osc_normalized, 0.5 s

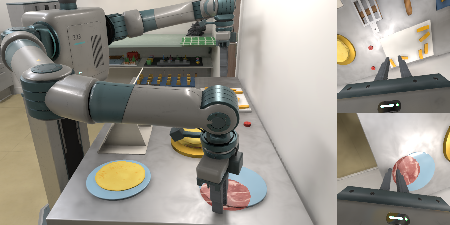R 772 -328 19, 0 19 -98, 0 98 19, 17. L 588 265 153, 5 1 -100, -21 98 0, 31. Camera 913 -831 478, -43 81 -41, 89 46 -2

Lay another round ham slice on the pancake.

[-0.001, -0.008, -0.011, 0.165, -0.005, 0.002, 0.73, 0.000, -0.002, 0.000, 0.000, 0.000, 0.000, 0.51]
